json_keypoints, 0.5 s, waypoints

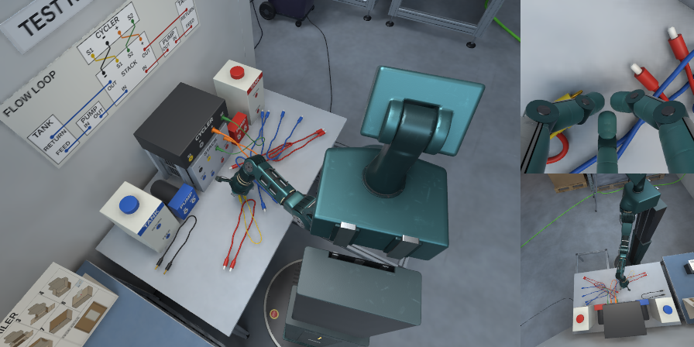R 314 418 865, 32 24 -92, 88 -44 20, 9, tips 0 -12 152, 11 6 153, -11 7 152. Base. Camera -257 102 2055, 47 18 -86, 25 -96 -6
{"arm": {"points": [275.4, 389.9, 975.3, 301.6, 424.7, 862.6, 326.8, 412.2, 868.2], "thumb": [0.0, -12.2, 152.3], "index": [10.9, 6.3, 152.6], "middle": [-11.5, 6.6, 152.5]}, "base": [0.0, 0.0, 0.000]}

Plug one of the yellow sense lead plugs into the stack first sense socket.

{"arm": {"points": [276.7, 388.2, 943.6, 311.5, 425.8, 834.7, 329.1, 417.4, 839.2], "thumb": [0.0, -11.6, 152.3], "index": [9.6, 5.4, 152.1], "middle": [-10.0, 5.6, 152.0]}, "base": [0.2, 0.0, 0.000]}
